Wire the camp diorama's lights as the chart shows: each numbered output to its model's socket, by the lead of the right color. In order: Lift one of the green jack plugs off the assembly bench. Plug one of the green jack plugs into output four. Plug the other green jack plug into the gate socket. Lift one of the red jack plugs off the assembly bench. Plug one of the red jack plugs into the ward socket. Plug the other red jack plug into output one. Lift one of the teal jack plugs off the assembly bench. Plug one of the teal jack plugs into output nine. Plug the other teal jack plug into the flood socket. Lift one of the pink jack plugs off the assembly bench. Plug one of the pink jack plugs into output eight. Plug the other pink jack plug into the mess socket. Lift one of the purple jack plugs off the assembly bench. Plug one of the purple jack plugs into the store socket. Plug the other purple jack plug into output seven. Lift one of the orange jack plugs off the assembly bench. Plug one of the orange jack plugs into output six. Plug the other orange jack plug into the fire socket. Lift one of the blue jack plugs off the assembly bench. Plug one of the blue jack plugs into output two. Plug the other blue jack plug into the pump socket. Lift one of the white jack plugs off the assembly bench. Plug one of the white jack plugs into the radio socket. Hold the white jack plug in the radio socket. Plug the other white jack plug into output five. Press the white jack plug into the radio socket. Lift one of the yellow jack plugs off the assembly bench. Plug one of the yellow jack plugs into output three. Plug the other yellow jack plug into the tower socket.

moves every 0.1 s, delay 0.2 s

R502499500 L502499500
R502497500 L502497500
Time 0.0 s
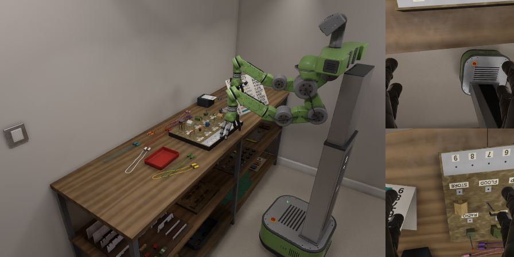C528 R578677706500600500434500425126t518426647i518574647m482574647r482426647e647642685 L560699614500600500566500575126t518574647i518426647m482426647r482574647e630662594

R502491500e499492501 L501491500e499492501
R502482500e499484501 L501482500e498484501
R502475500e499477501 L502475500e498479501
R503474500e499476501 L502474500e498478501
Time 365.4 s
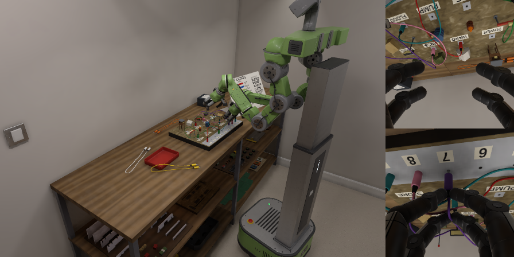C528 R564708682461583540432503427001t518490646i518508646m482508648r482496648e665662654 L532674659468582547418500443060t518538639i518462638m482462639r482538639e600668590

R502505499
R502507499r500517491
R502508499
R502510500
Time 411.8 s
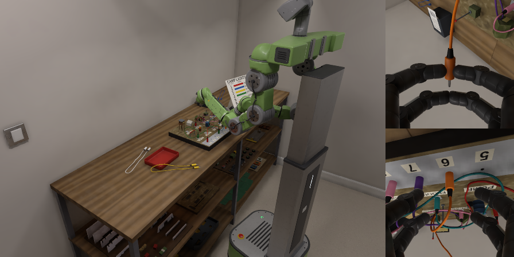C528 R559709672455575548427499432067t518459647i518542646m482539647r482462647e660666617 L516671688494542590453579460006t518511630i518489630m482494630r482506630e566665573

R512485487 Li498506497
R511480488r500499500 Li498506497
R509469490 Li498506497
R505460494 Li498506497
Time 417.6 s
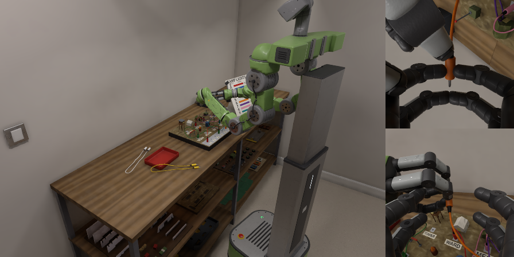C528 R532668686402518509513523596057t518463647i518537646m482537647r482463647e648659626 L516671688495543590453579460006t519511630i518489630m482494630r482506630e566665573

R494514496t500502500i500498500m500498500r500502500 Lr500495498
R495513496t500505499i500493498m500492498r500508498
R496513497t500503500i500497500m500496500r500503500
R497509498t500505500i500496500m500495500r500505500
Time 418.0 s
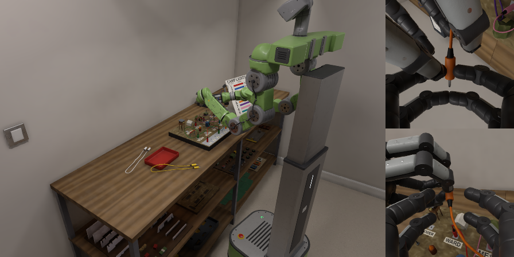C528 R529674685403520509514523596037t518474647i518527647m482527647r482473647e647660626 L516671688494542590453579460006t518511630i518489630m482494630r482506630e566665573

R498505498i500497501m500497501r500503501
Rt500502499i500497499m500496499r500504499
R501499499t500501500i500500501m500499500r500501500
Rt500502499i500498499m500497499r500503499
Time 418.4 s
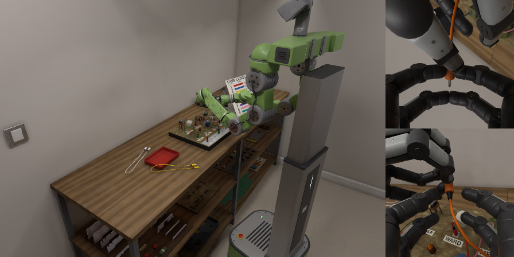C528 R527678684403520509514523596028t518478646i518522646m482522647r482478647e646661627 L516671688494542590453579460006t518511630i518489630m482494630r482506630e566665573

Rt500505499i500493498m500493498r500507498
Rt500500501i500499500m500501500r500500501
R501501499r500498501
R501502500t500497501
Rm500502501
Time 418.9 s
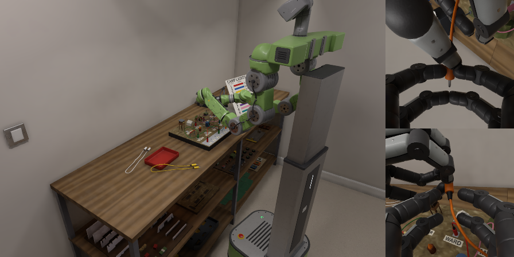C528 R527677684403520509514523596021t518481646i518518645m482518645r482482646e646661627 L516671688494542590453579460006t518511630i518489630m482494630r482506630e566665573

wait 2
Rt500505500i500496500m500496500r500504500
Rm500495500r500505500
Rt500505500i500496500m500495500
Rt500505500i500496500m500495500r500505500
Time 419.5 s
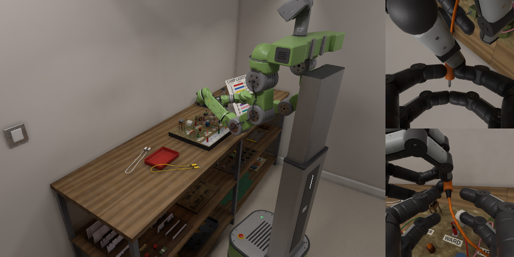C528 R527678684403520509514523596025t518479647i518521646m482521647r482479647e646661627 L516671688494542590453579460006t518511630i518489630m482494630r482506630e566665573

Rt500505500i500496500m500495500r500505500
Rt500505500i500496500m500495500r500505500
Rt500505500i500496500m500495500r500505500
Rt500505500i500496500m500495500r500505500
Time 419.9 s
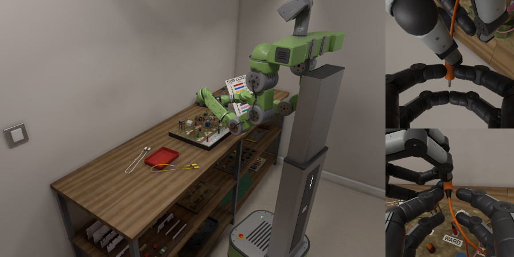C528 R527678684403520509514523596014t518486647i518516646m482515647r482485647e646661627 L516671688494542590453579460006t518511630i518489630m482494630r482506630e566665573

Rt500499500i500496500m500495500r500505500
Ri500495500m500495500r500505500
Ri500501500m500495500r500505500
Ri500501500m500494500r500505500
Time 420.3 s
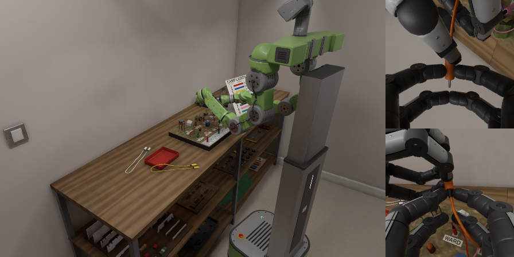C528 R527678684403520509514523596005t518490647i518511647m482509647r482491647e646661627 L516671688494542590453579460006t518511630i518489630m482494630r482506630e566665573

Rm500493500r500506500
Rt500503499i500496499m500495498r500504498
Rt500507498i500491497m500490495r500510495
Rt500509496i500487495m500486492r500514492
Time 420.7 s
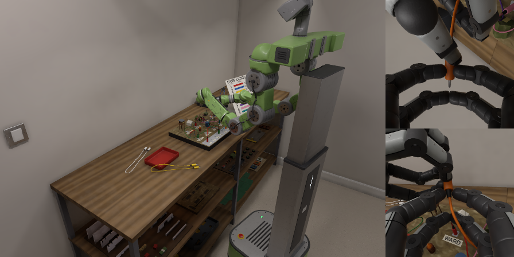C528 R527678684403520509514523596007t518488647i518511647m482506648r482493648e646661627 L516671688494542590453579460006t518511630i518489630m482494630r482506630e566665573

Rt500507497i500490496m500488494r500512494
Rt500507497i500490496r500512494 Lt500498499i500503498m500503498r500497498
Lt500499500i500501500m500501500r500499500
L501499498t500501500i500499500m500499500r500501500
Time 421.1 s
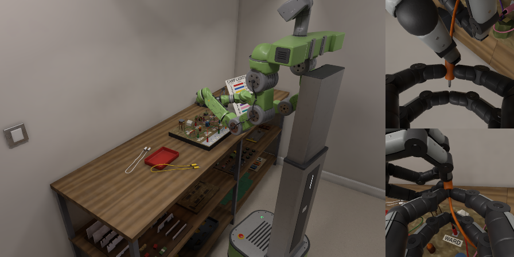C528 R527678684403520509514523596002t518490646i518509646m482505647r482494647e646661627 L516671688494542590453579460006t518511630i518489630m482494630r482506630e566665573

Lt500502500i500498500m500499500r500502500
Lt500503500i500498500m500498500r500502500
Lt500504500i500496500m500496500r500504500
Lt500508501i500491500m500488500r500512500
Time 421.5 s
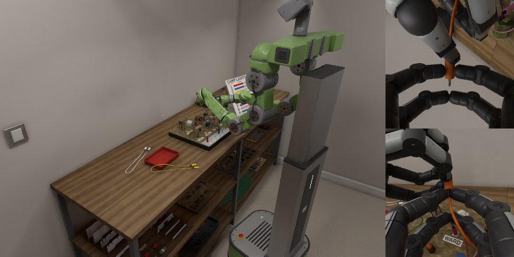C528 R527678684403520509514523596002t518490646i518509646m482505647r482494647e646661627 L516671688494542590453579460007t518511630i518488631m482493631r482507631e566665572

Lt500513501i500486500m500484500r500517500
Lt500516500i500483502m500481500r500520500
Lt500516505i500481510m500480506r500519506
Lt500512508m500484508r500515508
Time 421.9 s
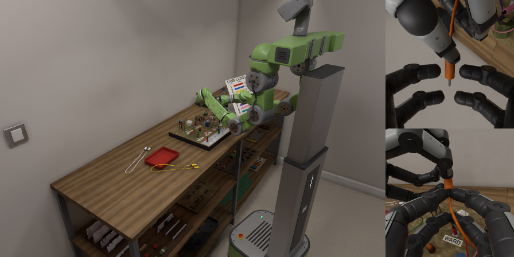C528 R527678684403520509514523596002t518490646i518509646m482505647r482494647e646661627 L516671688494542590453579460024t518520631i518480630m482483631r482517631e566665572

Li500493505
Lt500503503
hold
Lt500501500
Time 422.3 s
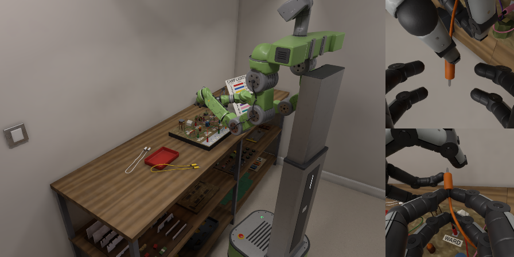C528 R527678684403520509514523596002t518490646i518509646m482505647r482494647e646661627 L516671688494542590453579460060t518537638i518461640m482463638r482537638e566665572

hold
hold
hold
L500498497
